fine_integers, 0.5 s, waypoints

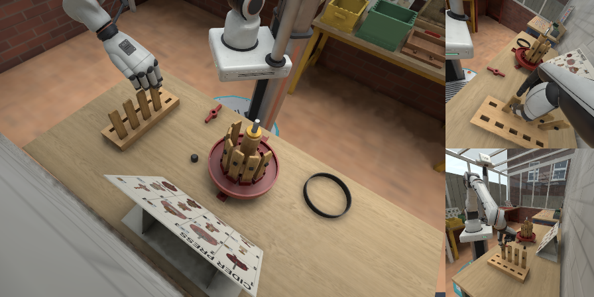R 455 259 177, -13 -12 -98, -68 73 0, 10, tips 21 44 176, 22 89 178, 9 62 105, -14 57 93, -30 56 84. Base. Camera 383 941 783, -18 -51 -84, -98 20 8
45543,25878,17747,10854,-27721,916,1037,2094,4382,17621,2160,8924,17819,887,6174,10536,-1405,5745,9332,-3003,5566,8434,0,0,0

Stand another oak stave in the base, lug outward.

45498,25831,17040,10681,-27841,902,0,2107,4973,17621,2316,7817,17837,874,6186,10561,-1411,5754,9291,-3015,5601,8430,-10,2,0
